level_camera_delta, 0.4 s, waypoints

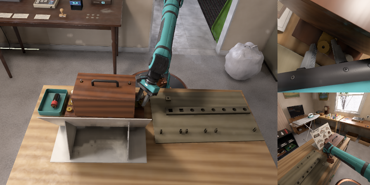R 61 907 806, -34 89 -29, -66 0 75, 36. Camera 954, 4 72 69, 100 -5 0

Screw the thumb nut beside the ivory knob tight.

R499500495500548500482
